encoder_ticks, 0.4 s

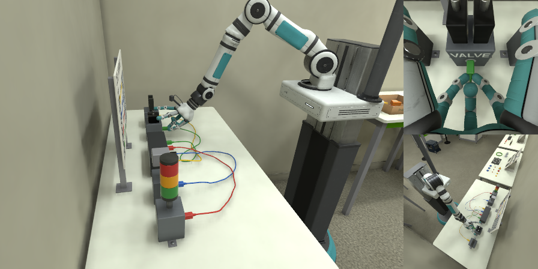R joints 20 52 106 -36 -24 163, 697 -169 49, 70 0 -72, -58 -59 -56, 88, tips 0 -125 122, 111 -36 130, 7 6 146, 12 -17 93, -8 -5 146. Torso joints 795. Base. Camera 838 958 597, -24 -86 -46, -97 24 5
2277,2638,3250,1634,1774,3903,88,0,-125,122,111,-36,130,7,6,146,12,-17,93,-8,-5,146,795,0,0,2048

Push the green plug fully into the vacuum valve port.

2279,2636,3256,1642,1762,3893,86,0,-125,122,112,-37,130,5,-6,140,12,-17,94,4,-6,140,795,0,0,2048
